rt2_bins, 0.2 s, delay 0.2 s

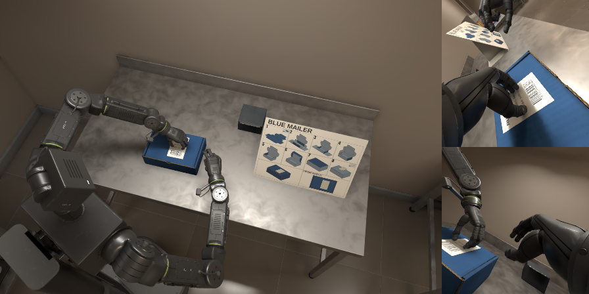R 559 -41 165, 38 72 -58, 49 37 79, 24, tips 13 21 104, 20 58 105, 5 57 105, -8 34 55, -18 33 50. L 548 122 89, 0 0 -100, -46 89 0, 36, tips 12 -15 104, 17 -64 105, 3 -64 106, -10 -64 102, -23 -66 92. Base. Camera 73 -534 1444, 38 32 -87, 64 -77 0

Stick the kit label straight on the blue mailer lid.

0 128 128 128 128 128 128 180 128 128 128 128 128 128 128 128 128 128 128 128 128 128 128 117 123 129 128 128 128 138 128 128 128 128 128 128 128 130 127 128 128 128 128 128 128 128 128 128
